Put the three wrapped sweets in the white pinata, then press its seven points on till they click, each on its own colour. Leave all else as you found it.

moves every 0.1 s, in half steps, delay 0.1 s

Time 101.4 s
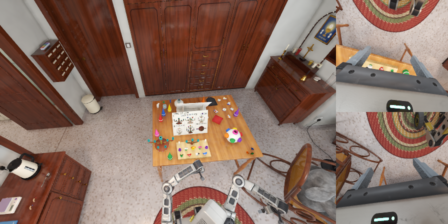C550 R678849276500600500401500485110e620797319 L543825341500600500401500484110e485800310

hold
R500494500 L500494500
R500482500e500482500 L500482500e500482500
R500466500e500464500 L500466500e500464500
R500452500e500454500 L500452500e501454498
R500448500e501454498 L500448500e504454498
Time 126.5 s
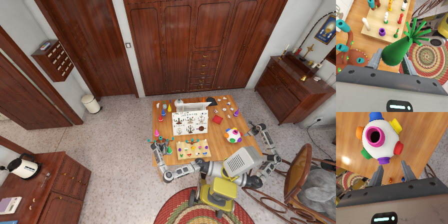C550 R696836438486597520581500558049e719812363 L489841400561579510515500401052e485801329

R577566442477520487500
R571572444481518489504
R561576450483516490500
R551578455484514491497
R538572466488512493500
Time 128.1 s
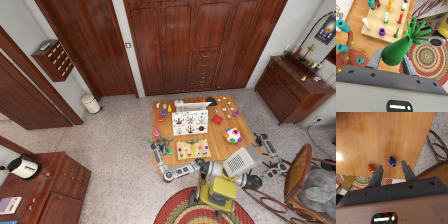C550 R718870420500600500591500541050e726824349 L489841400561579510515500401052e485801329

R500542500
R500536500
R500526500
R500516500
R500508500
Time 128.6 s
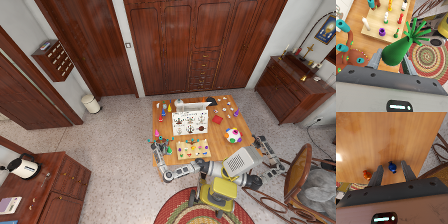C550 R718879420500600500591500541050e726827349 L489841400561579510515500401052e485801329

hold
hold
R500500500500500500467
hold
hold
hold
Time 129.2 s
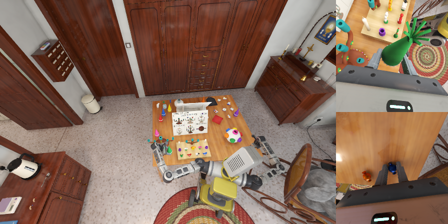C550 R718879420500600500591500541022e726827349 L489841400561579510515500401052e485801329

hold
hold
R500482500
R497460501
R492440507502500501500
R484430512
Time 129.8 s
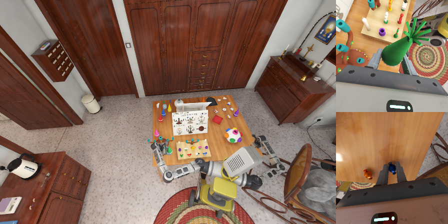C550 R717875420500600500591500541021e726826349 L489841400561579510515500401052e485801329

R472420521503498502500
R461416528505498503500
R450416536507498504500
R442420541507496504500
R437424547510496503500e473456544 Le502500501
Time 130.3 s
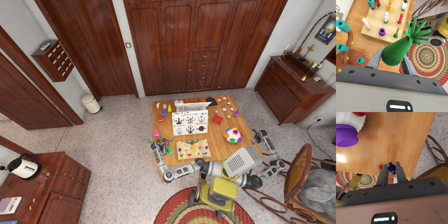C550 R707852428497600505591500542021e722817358 L489841400561579510515500401052e485801329

R433428549510496503500e469448542
R429432552510496506500
R425440554512496507500
R420452556512496507500
R419462557511496504500
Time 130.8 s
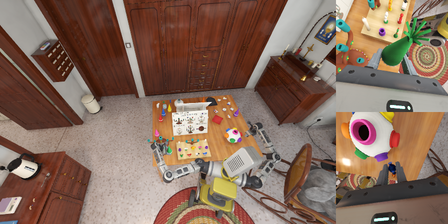C550 R689834441493599514589500546021e711806371 L488841400561579510515500401052e486801329

R423482555511496504500
R431500548510498506500
R447516537509498505500
R465524526505498503500
R483524513
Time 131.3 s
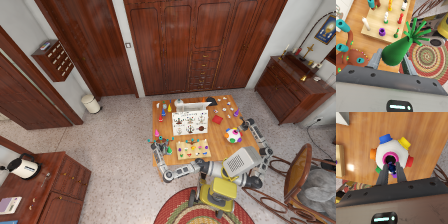C550 R671833454488597522588500548021e701806379 L488841400561579510515500401052e486801329

R495520504
R500512500
hold
hold
hold
hold
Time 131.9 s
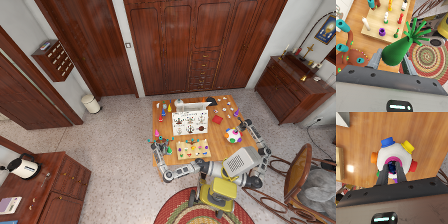C550 R670836455488597522588500548021e701808380 L489841400561579510515500401052e486801329

hold
R499498497
hold
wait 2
R499500502500500500515
R499500502500500500513
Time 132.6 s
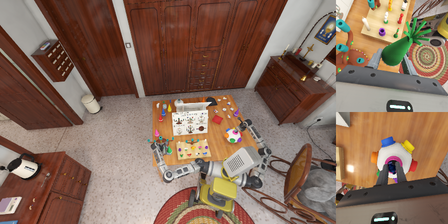C550 R669836455488597522588500548036e702808379 L489841400561579510515500401052e486801329

R500500500
hold
R500500500500500500508
hold
hold
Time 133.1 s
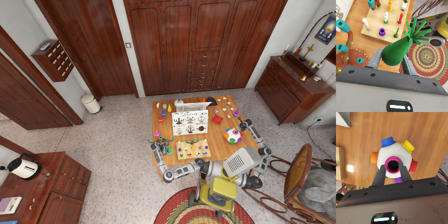C550 R669836455488597522588500548042e702808379 L489841400561579510515500401052e486801329

hold
R501496498
R502486497
R509476489
R518470476497502498505
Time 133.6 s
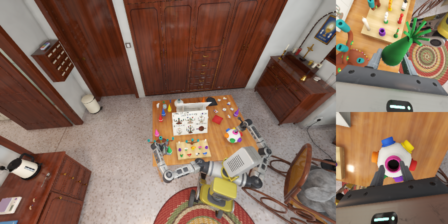C550 R670833454488597522588500548042e702806379 L488841400561579510515500401052e486801329

R532474456493502496500
R545482438491504495500
R554502425490504494503e553494452
R558522418487504495500e559498441
R559540416485504494500e556512438 Le498506499
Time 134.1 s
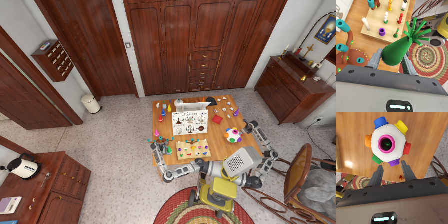C550 R682831437493599515589500546050e714804368 L488841400561579510515500401052e486801329

R557554420487506495500e552522437
R552566424487504495500e546534439
R548570428487504495500e540534438
R543576437490504494500
R538580446491502495500
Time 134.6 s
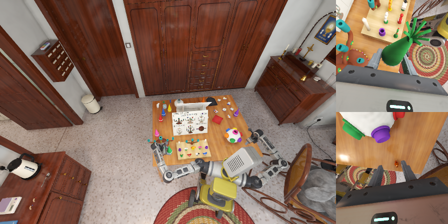C550 R694847419498600505591500542050e724810354 L489841400561579510515500401052e486802329

R530576455492502498500
R523568467494502499500
R514552480
R505534491
R502518497
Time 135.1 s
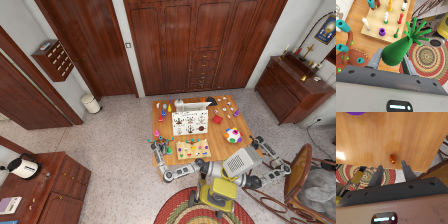C550 R701865409500600500591500541050e729819343 L489841400561579510515500401052e486803329

hold
R500502500
hold
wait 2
R500512500
R500528500
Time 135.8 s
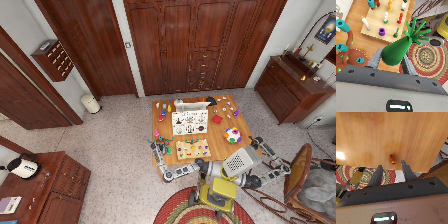C550 R701866409500600500591500541050e729819343 L489841400561579510515500401052e486803329

R502540501
R500542500
R500542500
R500536500
R500526500
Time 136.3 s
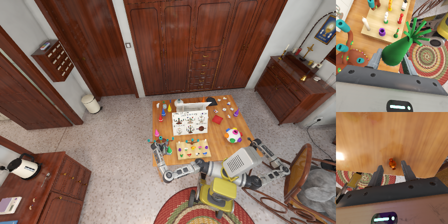C550 R701875409500600500591500541050e729822343 L489841400561579510515500401052e486803329

R500518500
hold
hold
R500500500500500500467
hold
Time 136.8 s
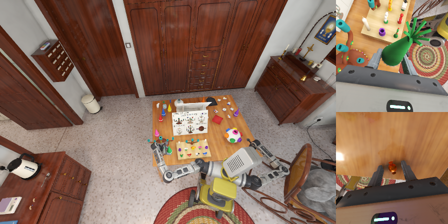C550 R701879409500600500591500541050e729824343 L489841400561579510515500401052e486803329

hold
hold
hold
hold
R499480502
R499460502
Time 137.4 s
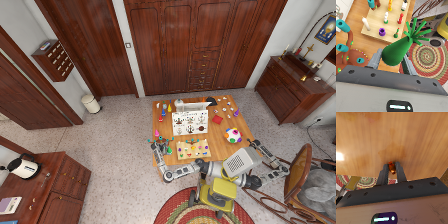C550 R701879409500600500591500541021e729824343 L489841400561579510515500401052e486803329

R495442509500504500500
R489432515498506499500
R483424525498510499500
R476418535500514500500
R468416544500518500500
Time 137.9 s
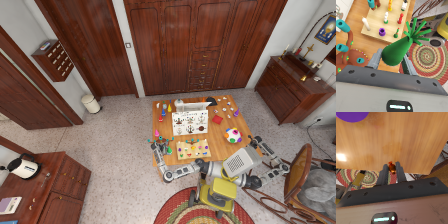C550 R699864413500600500593500537021e727819347 L489841400561579510515500401052e486803329

R463418553500520500500e466452559
R460424558500522500500e459438560
R455426562500524500500e450434559
R453432566500526500500e440436560
R451440569501528498500
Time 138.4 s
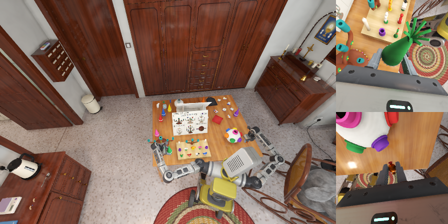C550 R689842427500600499598500518021e717805363 L489841400561579510515500401052e486803329

R449450574503530499500
R447464578503530499500
R450484573500528500500
R455502562500524500500
R468518548503518499500
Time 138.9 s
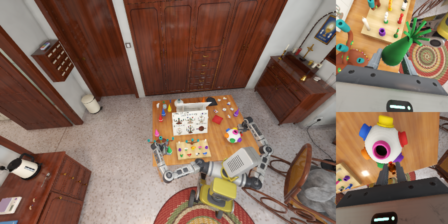C550 R674831448500600499599500489021e691796383 L488841400561579510515500401052e486803329

R479528532503514499500
R490526517
R496518507500502500500
R499510502
hold
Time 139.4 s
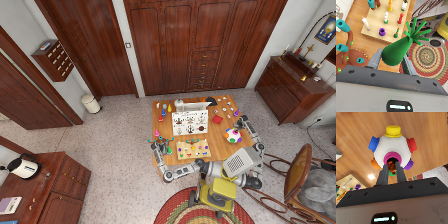C550 R670836454500600500598500481021e686798386 L489841400561579510515500401052e486803329

hold
hold
R500500500500500500515 L516494521506504497500
R500500500500500500521 L534486545513508494500
L551482564518512489500
